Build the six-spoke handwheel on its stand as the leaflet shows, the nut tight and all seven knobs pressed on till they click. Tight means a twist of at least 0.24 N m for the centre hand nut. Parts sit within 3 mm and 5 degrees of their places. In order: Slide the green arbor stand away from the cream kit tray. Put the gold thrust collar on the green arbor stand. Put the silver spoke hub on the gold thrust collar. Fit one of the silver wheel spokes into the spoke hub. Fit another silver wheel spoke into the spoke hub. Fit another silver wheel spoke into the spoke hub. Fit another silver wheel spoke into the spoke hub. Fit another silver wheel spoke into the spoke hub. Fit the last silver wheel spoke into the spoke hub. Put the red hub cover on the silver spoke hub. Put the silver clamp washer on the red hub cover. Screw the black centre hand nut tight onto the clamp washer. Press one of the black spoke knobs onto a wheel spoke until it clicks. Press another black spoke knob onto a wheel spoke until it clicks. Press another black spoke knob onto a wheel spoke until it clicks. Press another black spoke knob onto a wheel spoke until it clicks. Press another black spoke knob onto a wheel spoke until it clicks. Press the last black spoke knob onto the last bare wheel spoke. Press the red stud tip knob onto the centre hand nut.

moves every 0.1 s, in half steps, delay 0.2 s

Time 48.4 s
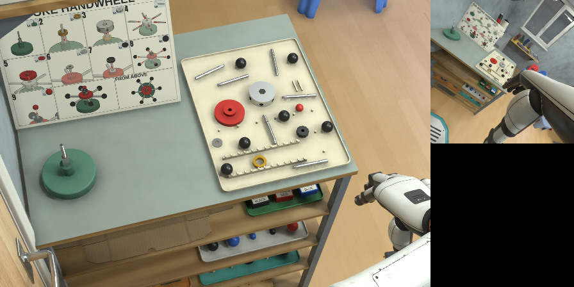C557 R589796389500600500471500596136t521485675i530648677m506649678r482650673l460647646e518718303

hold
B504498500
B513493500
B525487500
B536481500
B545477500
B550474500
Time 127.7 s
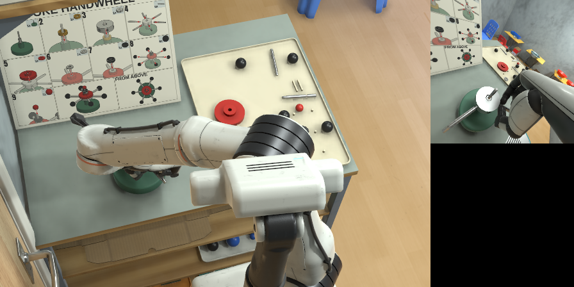C557 R474840451496600506580500560000t524552655i526577657m509563591r485560582l469559574e529717383

Rt500494500i499508500m500499506r500497504l500500503
Rt500496500m500500506r500497505l500500505
Rm500500504r500499504l500499505
Rm500500503r500500503l501497506
Rm500500503r500500503
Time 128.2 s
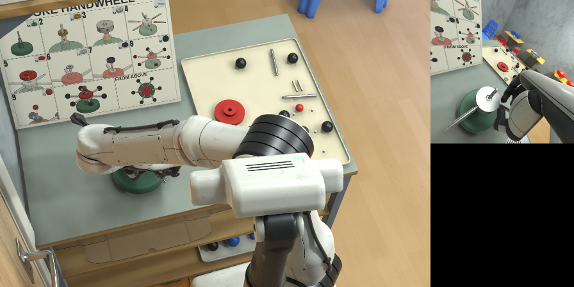C557 R474840452496600506580500560007t524546655i525586657m509562596r486558585l469559577e529717384

Rm500500503r500500503l501498504
Rm500500503r500500503l501500502
Rm500500503r500500503l501500502
R503498501m499500503r500500503
Rm499500503
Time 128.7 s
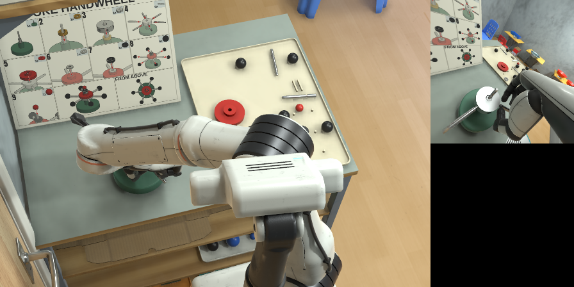C557 R474840452496600506580500560008t524545655i525587657m509562600r486558590l469555584e529717383

R512482505m500500503
R529458511
R550454533499506503500
R568474569498512501500
R578494589497514499500
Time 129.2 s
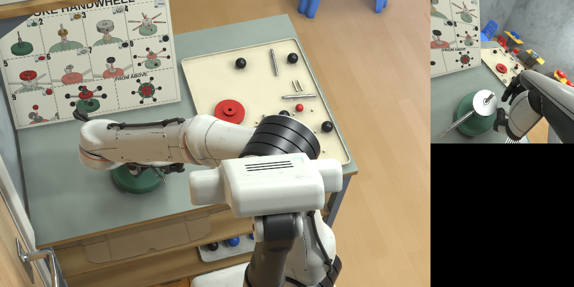C557 R477836453495600506580500560008t524545655i525588657m509562605r486557593l470555585e533716382

R580504592497514499500
R580508592496512498500
R578510593498510497500
R579510595500506496500
R584512599500504496500
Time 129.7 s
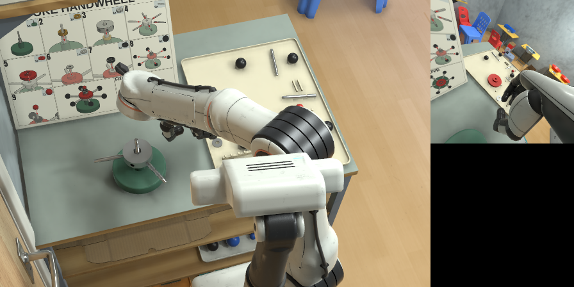C557 R497834475495600502586504551008t524545655i525588657m509562605r486557593l470555585e536716388

R582514600499502498500
R578512598501502497500
R577510596502500496500
R578514593502498496500
R577516592502498496500
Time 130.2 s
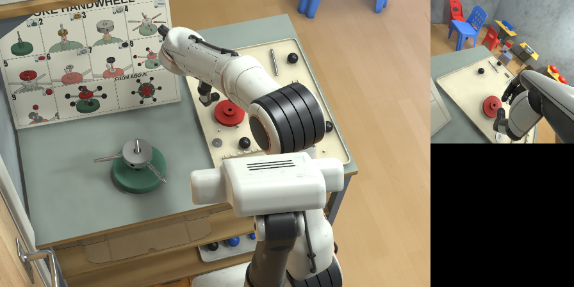C557 R518837502496600498588504547008t524545655i525588657m509562605r486557593l470555585e535720403

R576518594502498496500
R575518595503496498500
R573520592505496497500
R566522582507498496500
R558524571
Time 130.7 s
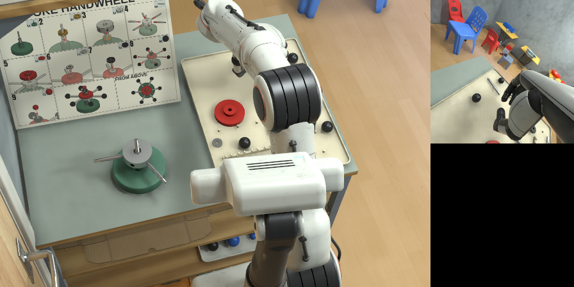C557 R539842528498600497587503550008t524545655i525588657m509562605r486557593l470555585e538729420

R543524554
R526526533
R510526517
R503526505
R500520500503500498500
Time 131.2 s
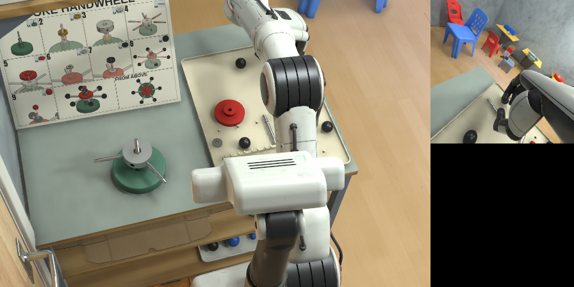C557 R553849546499600498586502550008t524545655i525588657m509562605r486557593l470555585e542739433

hold
hold
hold
hold
hold
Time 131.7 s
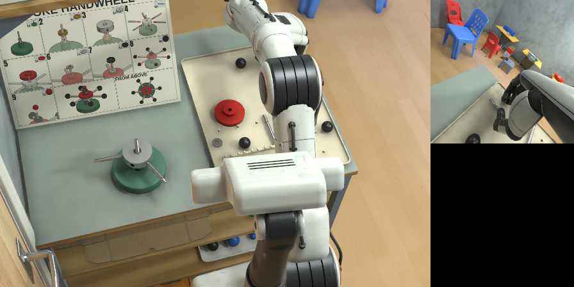C557 R553853547500600500586500550008t524545655i525588657m509562605r486557593l470555585e542740435

R499498498
hold
R499498498
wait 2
R498514497
R497530495
R498530497
R499518498
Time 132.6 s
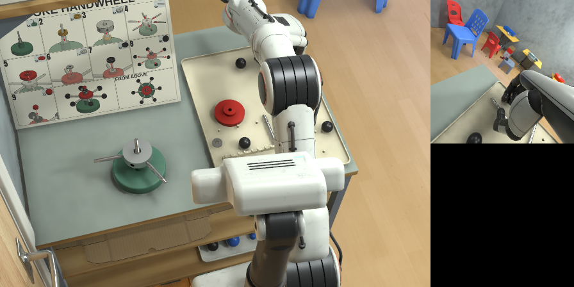C557 R553855546500600500586500550008t524545655i525588657m509562605r486557593l470555585e541741435

hold
hold
Rt500503500i500497500
Rt500505500i500495500
Ri500495500
Rt500504500i501494500
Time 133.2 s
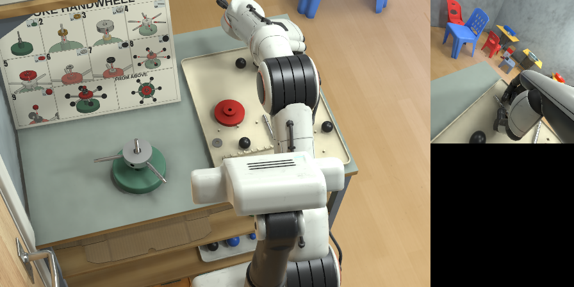C557 R553858546501600500586500550007t524546655i525587657m509562605r486557593l470555585e541742437

Ri501494500
Rt500503500i501494500
Rt500499499i500499499
Rt500501498i500498498m500500499r500500499l500500498
Rt500502498i500498498m500500495r500500496l501500496
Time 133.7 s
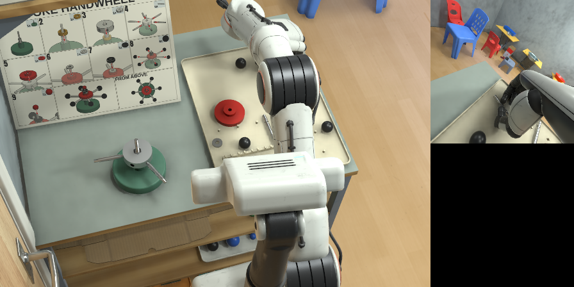C557 R553858547500600500586500550000t524551655i526580657m509562605r486557593l470555585e541742436

Rt501504499i501496499r500500496
Rm500500495r500500496l501501496
Rm500500496r500500496l501501496
Ri500497499m500500496r500501496
Rt500504499m500500496r500501496l500501497
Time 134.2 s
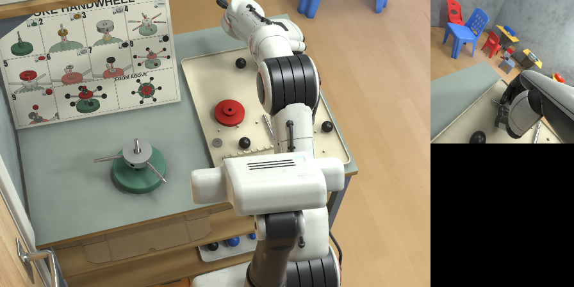C557 R553858546501600500586499550000t524552654i527578656m509562600r486557589l470556580e541742437

R498496497m500500496r500501496l500501497
R500486496m500500496
R501466497t501504498m500501497r499502498l500501498
R500452500
R500464500
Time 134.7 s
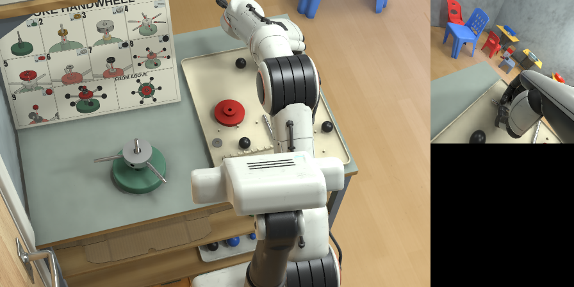C557 R552857546501600500586500550000t524553655i526578657m509562593r486558583l470557575e541742436

R502486499
R502498499
hold
R497496495
R480482470498496501500
